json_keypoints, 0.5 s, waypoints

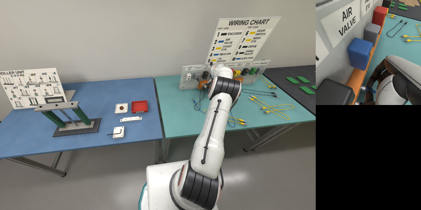R 772 -421 886, 37 28 -89, -3 -95 -31, 0, tips 20 52 153, 26 80 156, 9 64 89, -14 61 80, -31 59 72. Base. Head -8 49. Camera 18 144 1594, 65 -9 -75, -14 -99 0
{"arm": {"points": [728.5, -455.1, 992.8, 772.7, -411.8, 889.5, 772.2, -430.8, 883.2], "thumb": [20.0, 52.1, 153.2], "index": [25.9, 79.5, 156.2], "middle": [9.3, 64.1, 89.0], "ring": [-14.1, 60.9, 79.6], "little": [-30.7, 59.3, 72.3]}, "base": [0.0, 0.0, 0.000], "head": [-0.135, 0.849]}

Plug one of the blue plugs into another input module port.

{"arm": {"points": [738.2, -452.3, 993.9, 782.7, -409.5, 890.5, 782.2, -428.5, 884.3], "thumb": [26.6, 68.0, 145.7], "index": [28.9, 62.7, 147.1], "middle": [9.3, 63.8, 89.1], "ring": [-14.3, 61.5, 79.6], "little": [-30.0, 59.1, 73.0]}, "base": [0.1, 0.0, 0.000], "head": [-0.118, 0.847]}
